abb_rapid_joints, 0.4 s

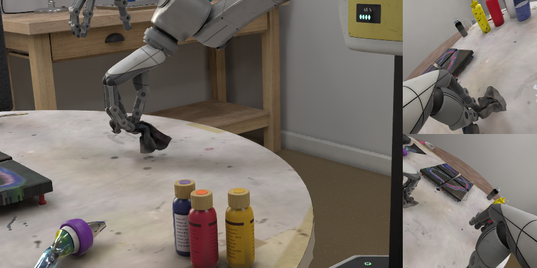R joints 19 88 -5 129 71 -74 47, 548 -439 214, 0 0 -100, 100 0 0, 104, tips 9 -10 133, 25 112 135, 7 113 135, -11 113 131. L joints 95 18 -98 89 54 -54 85, 668 -175 66, 0 0 -100, -91 40 0, 0, tips 17 -43 134, 26 -56 136, 5 -53 136, -11 -52 131. Torso joints 589. Camera 1280 832 357, -59 -76 -26, -78 62 -5
T_ROB_R: MoveAbsJ [18.7,88.0,-5.2,128.7,70.7,-74.2,46.6], vmax, fine, tool0;
T_ROB_R: g_MoveTo 103.7;
T_ROB_R: Set_thumb [8.8,-9.9,133.1];
T_ROB_R: Set_index [24.9,112.2,134.9];
T_ROB_R: Set_middle [6.5,112.7,135.3];
T_ROB_R: Set_ring [-11.4,113.1,131.3];
T_ROB_L: MoveAbsJ [95.0,18.2,-98.2,88.9,54.0,-54.1,85.4], vmax, fine, tool0;
T_ROB_L: g_MoveTo 0.0;
T_ROB_L: Set_thumb [17.2,-42.8,134.4];
T_ROB_L: Set_index [26.2,-55.6,136.2];
T_ROB_L: Set_middle [5.2,-53.0,135.8];
T_ROB_L: Set_ring [-10.9,-51.8,131.4];
Set_torso [589.3];

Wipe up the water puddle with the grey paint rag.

T_ROB_R: MoveAbsJ [18.6,88.0,-5.2,128.7,70.6,-74.2,46.5], vmax, fine, tool0;
T_ROB_L: MoveAbsJ [95.2,23.5,-97.5,92.8,54.4,-56.8,87.5], vmax, fine, tool0;
T_ROB_L: g_MoveTo 0.2;
T_ROB_L: Set_thumb [20.1,-69.2,122.6];
T_ROB_L: Set_index [20.8,-38.5,128.9];
T_ROB_L: Set_middle [5.4,-43.6,130.8];
T_ROB_L: Set_ring [-10.9,-51.7,131.4];
